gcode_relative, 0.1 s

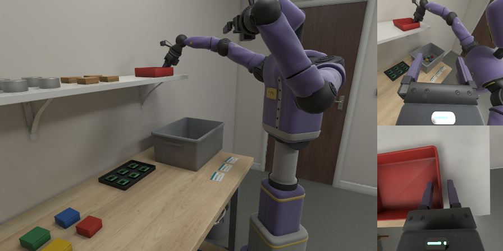R 414 -534 515, 44 -43 -79, -70 -71 0, 28. L 297 82 647, -16 -98 -7, -99 15 4, 68. Camera 638 738 561, -26 -92 -28, -96 27 -1

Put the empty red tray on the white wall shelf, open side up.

T1 G91 G1 X-1.8 Y1.7 Z8.0 A0.0 B0.0 C0.0 S68.0
